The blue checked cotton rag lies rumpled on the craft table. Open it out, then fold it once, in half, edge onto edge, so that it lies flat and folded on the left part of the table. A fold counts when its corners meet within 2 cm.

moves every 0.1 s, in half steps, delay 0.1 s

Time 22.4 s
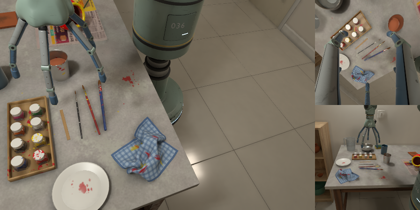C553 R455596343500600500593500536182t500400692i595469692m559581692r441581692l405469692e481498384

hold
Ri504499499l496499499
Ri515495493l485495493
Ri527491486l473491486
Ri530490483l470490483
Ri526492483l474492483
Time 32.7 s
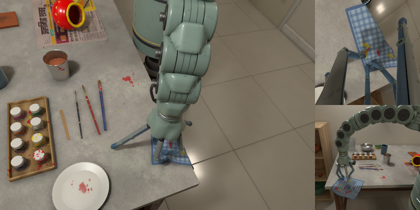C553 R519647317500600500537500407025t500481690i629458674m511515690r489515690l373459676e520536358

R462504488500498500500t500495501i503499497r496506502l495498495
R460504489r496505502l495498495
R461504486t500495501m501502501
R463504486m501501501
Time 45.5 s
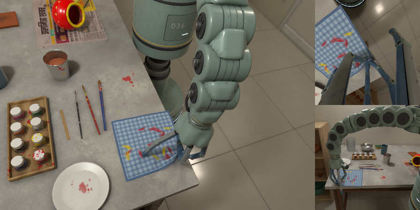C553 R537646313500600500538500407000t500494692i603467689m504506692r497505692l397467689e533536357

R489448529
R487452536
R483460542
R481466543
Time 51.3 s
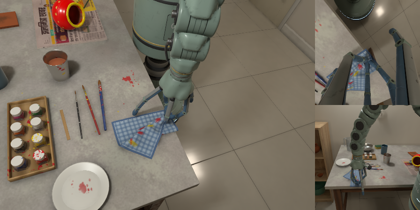C553 R527645346500600500534500406000t500494692i603467689m504506692r497505692l397467689e529519370

R501502496
hold
R500500500
hold
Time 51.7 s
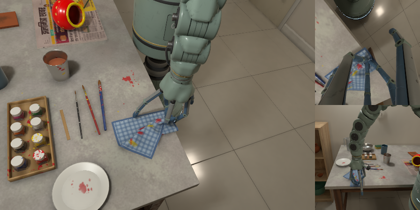C553 R528645345500600500534500406000t500494692i603467689m504506692r497505692l397467689e530520369

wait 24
Rt500522489l499500499
Rt500512493i511497495m493490493r507491493l489497494
Rt500496498i523492487m502503498r497504498l477492486
Rt500486500i525492484m508511500r491512500l468490479
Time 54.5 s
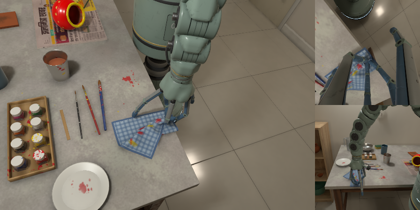C553 R528645345500600500534500406001t500493691i605466688m504506692r497505692l395466688e530520370

Rt500484502i519494486m509512501r490513501
Rt500489502i514495488m506509501l488496490
Rt500497500i509497492m502503500r498503500
hold
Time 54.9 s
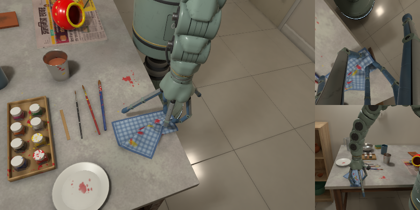C553 R528645345500600500534500406031t500478692i633457670m513517692r487518692l363456667e530520370

hold
hold
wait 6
R500486500
R499470498
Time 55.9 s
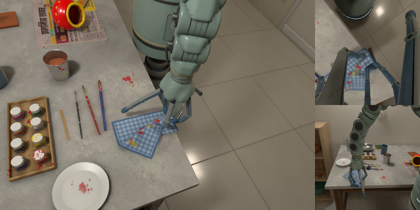C553 R528645345500600500534500406031t500478691i638455665m513518692r487518692l362455666e530520370

R494454489500492500500
R487448475500480500500
R474462445500454500500
R461484420500430500500
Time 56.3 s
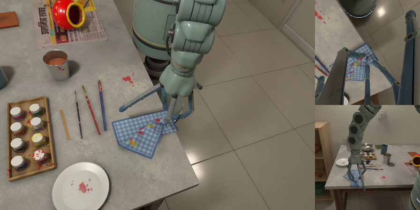C553 R526635341500600500545500410031t500478691i638455665m513518692r487518692l362455666e529514371

R455498408500422500500
R455502408500422500500
R459508419498426501500
R465516432496436501500e471556472
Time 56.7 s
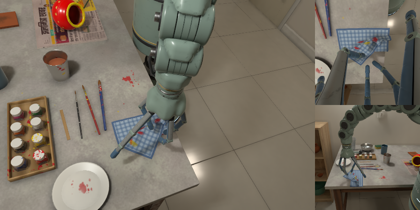C553 R518634324501600501582500443031t500478691i638455665m513518692r487518692l362455666e521521363

R478522457496460501500
R493528479
R502518493
hold
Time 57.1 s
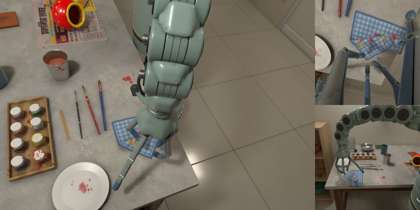C553 R513639314500600501596500471031t500478691i638455665m513518692r487518692l362455666e517532358

hold
hold
R500500500
R500502500
R502510499
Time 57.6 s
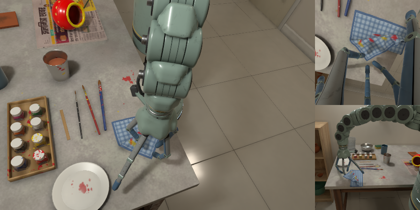C553 R513639314500600500596500471031t500478691i638455665m513518692r487518692l362455666e517532358

R504518499500502500500
R504526499
R502530499500502500500
R502528499
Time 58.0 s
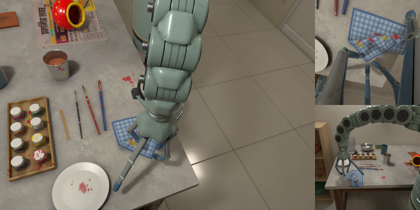C553 R513643314500600500595500470031t500478691i638455665m513518692r487518692l362455666e517535357

R502522499
R500512500
hold
hold
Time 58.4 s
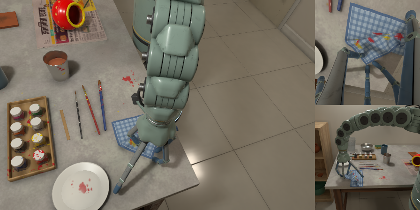C553 R513647314500600500595500469031t500478691i638455665m513518692r487518691l362455666e517539357

Rt500504500m497496500r503496500
hold
Rt500504500m497496500r503496500
Rt500504500m497496500r503496500
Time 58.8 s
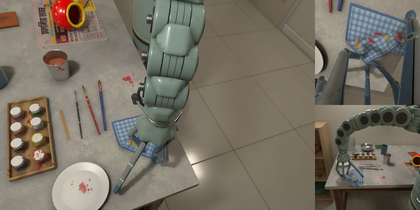C553 R513647314500600500595500469025t500482691i638455665m511515692r489515692l362455666e517539357

Rt500504500m497496500r503496500
Rt500504500m497496500r503496500
Rt500504500m497496500r503496500
Rt500504501m497496500r503496500
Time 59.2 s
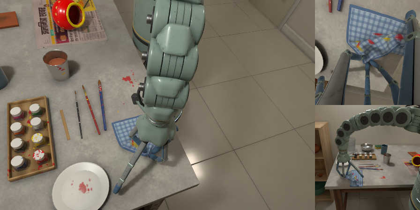C553 R513647314500600500595500469013t500487691i638455665m507510692r493510692l362455666e517539357

Rt500504501m497496500r503496500
Rt500504500m497496500r503496500
Rt500505500m497495500r503495500
Rt500505500m496495500r504495500
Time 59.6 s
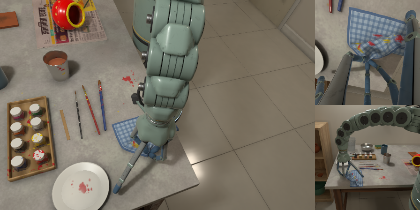C553 R513647314500600500595500469003t500492692i638455665m505507692r495506692l362455666e517539357

Rt500506500m496494499r504494499
Rt500502499m495493499r505493499
Rt500507497m495493497r505494497
Rt500516493i494502505m491487493r509487493l506502505
Rt500524489i491503508m487482489r513482489l509503508
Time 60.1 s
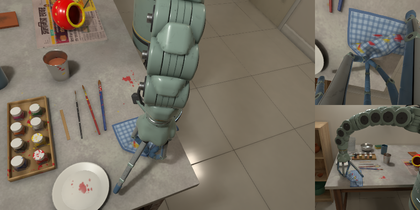C553 R513647314500600500595500469001t500493693i638455666m504505694r496505693l362455666e517538357

Rt500526487i491503507m486480488r514480488l509503507
Ri491503507l509503507
Ri491503507l509503507
Ri491503506l509503506
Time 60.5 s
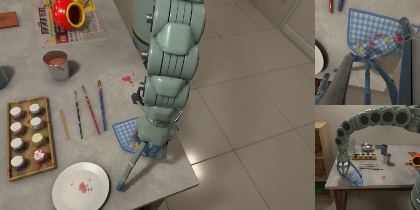C553 R513647314500600500595500469001t500493693i626459675m504505693r496505693l374459676e517538357

Ri490503506l510503506
Ri490503506l510503506
Ri490503506l510503506
Ri491503505l510503505
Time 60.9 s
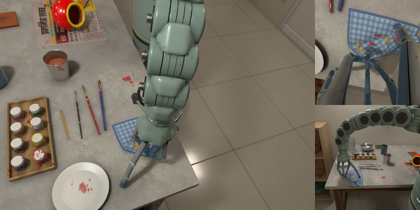C553 R513647314500600500595500469001t500493693i614463683m504505693r496505693l387463684e517538357

Ri491503505l508503504
Rl505502502
hold
hold
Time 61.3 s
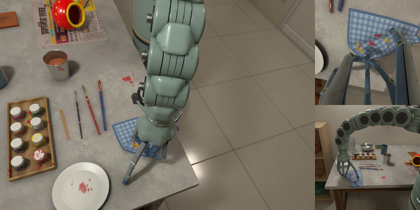C553 R513647314500600500595500469001t500493693i603466689m504505693r496505693l397467689e517538357

hold
R493494505500512500500
R486482507500524500500
R477466508500536500500
R470456511500546500500
